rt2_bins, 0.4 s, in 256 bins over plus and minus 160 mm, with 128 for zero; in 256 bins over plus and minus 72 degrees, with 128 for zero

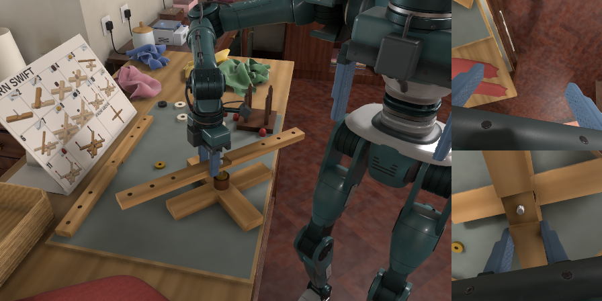R 424 -279 109, 2 -1 -100, 26 97 0, 35. L 503 97 416, 0 0 -100, 0 100 0, 110. Base. Camera 890 199 645, -59 -54 -59, -67 74 0

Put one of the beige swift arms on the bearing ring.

0 128 128 120 128 128 128 255 128 128 128 128 128 128 0 128 128 128
